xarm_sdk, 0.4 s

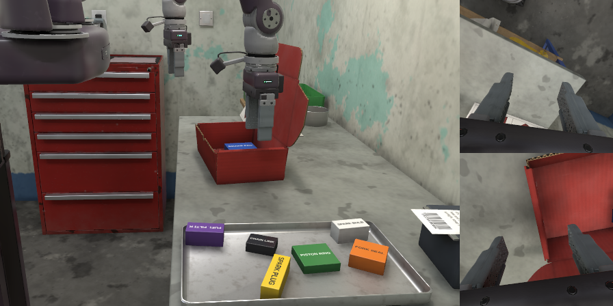R 450 -128 125, 1 0 -100, 2 100 0, 80. L 337 349 181, 1 0 -100, -15 99 0, 60. Base. Camera 176 -943 358, 24 92 -32, 97 -24 3
right.set_servo_cartesian([450.0, -127.9, 124.8, 179.8, 0.6, 179.1])
right.set_gripper_position(725)
left.set_servo_cartesian([337.1, 348.7, 180.7, 179.9, 0.8, -171.7])
left.set_gripper_position(544)
base.move(0.0, 0.0, 0.0)

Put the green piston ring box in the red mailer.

right.set_servo_cartesian([430.6, -230.1, 121.8, 180.0, 0.2, 178.4])
left.set_servo_cartesian([337.1, 348.3, 180.8, 179.8, 0.7, -171.7])
base.move(0.2, 0.1, 0.0)
